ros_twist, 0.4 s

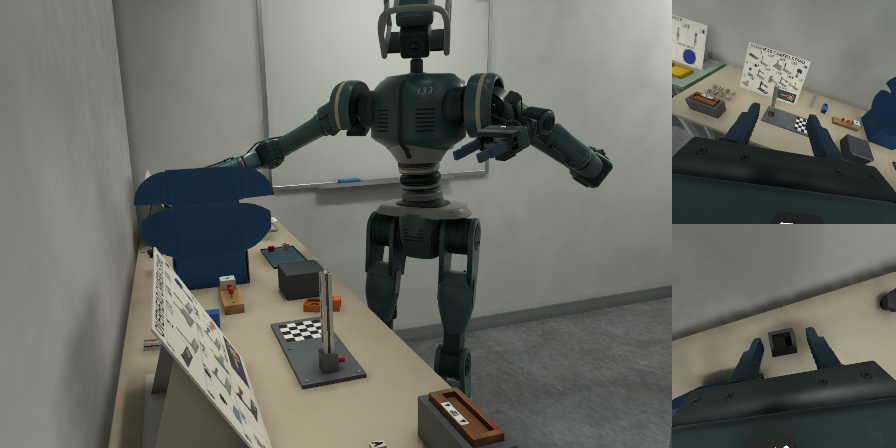R 414 -747 100, 35 -36 -87, -73 -68 -1, 60. L 442 286 404, 81 -50 -30, -53 -85 0, 65. Base. Camera 1614 626 526, -84 -49 -22, -50 87 -3

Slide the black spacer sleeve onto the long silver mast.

right_twist: {linear: {x: 0.000, y: 0.000, z: -0.001}, angular: {x: 0.00, y: 0.00, z: 0.00}}
right_gripper: {position: 0.020}
left_twist: {linear: {x: 0.000, y: 0.000, z: 0.000}, angular: {x: 0.00, y: 0.00, z: 0.00}}
left_gripper: {position: 0.065}
cmd_vel: {linear: {x: 0.000, y: 0.000}, angular: {z: 0.000}}
